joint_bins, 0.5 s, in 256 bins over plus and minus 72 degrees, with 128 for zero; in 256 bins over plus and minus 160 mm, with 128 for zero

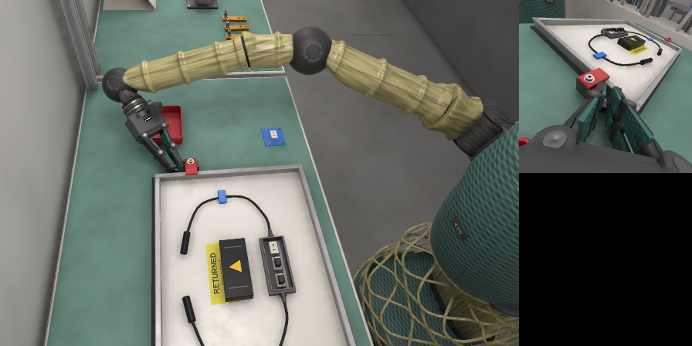R joints 110 22 27 41 14 -109 57, 899 -267 22, -48 72 -51, 83 55 0, 11. Torso joints 430. Camera 868 400 804, -18 -60 -78, -98 18 9

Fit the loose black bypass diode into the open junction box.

131 128 128 127 129 126 131 0 128
